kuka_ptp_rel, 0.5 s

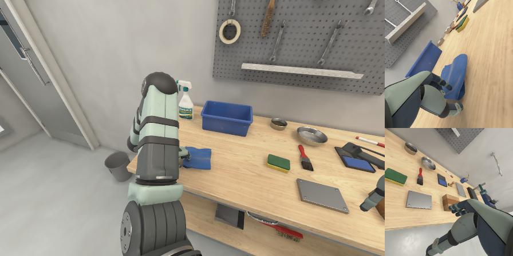R joints 140 -7 67 74 69 -20 -9, 529 58 266, 0 0 -100, 100 0 0, 81, tips 13 -10 103, 18 89 104, 3 90 105, -11 90 102. L joints 150 44 -84 127 -69 10 -72, 256 517 25, 15 4 -99, -97 -21 -15, 22, tips 13 -15 104, 13 -63 105, 5 -37 63, -8 -34 56. Torso joints 735. Camera 91 83 583, 35 72 -60, 90 -43 0

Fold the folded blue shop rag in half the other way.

R: PTP_REL {A1 -0.13, A2 -0.38, A3 -0.15, A4 -0.50, A5 -0.03, A6 -0.13, A7 -0.13}
L: PTP_REL {A1 -0.77, A2 1.83, A3 2.38, A4 -1.57, A5 1.37, A6 1.30, A7 0.25}
L: GRIP(8.2)
L: SET_thumb({thumb_x -0.1, thumb_y -11.7, thumb_z -2.0})
L: SET_index({index_x 1.1, index_y 11.4, index_z -2.0})
L: SET_middle({middle_x 0.0, middle_y 0.1, middle_z -3.2})
L: SET_ring({ring_x 0.0, ring_y 0.1, ring_z -3.0})
